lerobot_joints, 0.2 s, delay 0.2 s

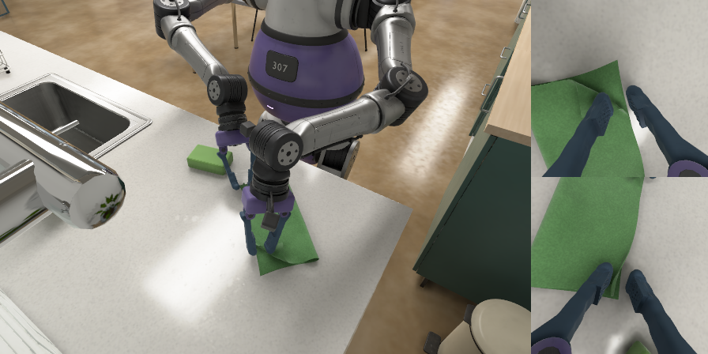R joints 89 -5 -102 65 -105 43 31, 597 174 939, 43 48 -77, 75 -66 0, 18. L joints 77 28 -67 54 -119 81 -107, 713 306 939, 32 6 -95, 73 -65 21, 18. Torso joints 231. Camera 1007 525 1491, -58 -41 -71, -57 82 -1
{"right_j1.pos": 89.2, "right_j2.pos": -4.9, "right_j3.pos": -101.9, "right_j4.pos": 64.5, "right_j5.pos": -105.1, "right_j6.pos": 42.8, "right_j7.pos": 30.9, "right_grip.pos": 18, "left_j1.pos": 77.0, "left_j2.pos": 27.9, "left_j3.pos": -67.1, "left_j4.pos": 53.7, "left_j5.pos": -119.5, "left_j6.pos": 80.5, "left_j7.pos": -107.3, "left_grip.pos": 18, "t1.pos": 231.0}

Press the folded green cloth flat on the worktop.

{"right_j1.pos": 90.5, "right_j2.pos": -4.0, "right_j3.pos": -100.6, "right_j4.pos": 64.7, "right_j5.pos": -103.2, "right_j6.pos": 44.1, "right_j7.pos": 28.8, "right_grip.pos": 12, "left_j1.pos": 79.3, "left_j2.pos": 26.0, "left_j3.pos": -67.1, "left_j4.pos": 50.7, "left_j5.pos": -119.1, "left_j6.pos": 81.1, "left_j7.pos": -108.4, "left_grip.pos": 12, "t1.pos": 231.0}
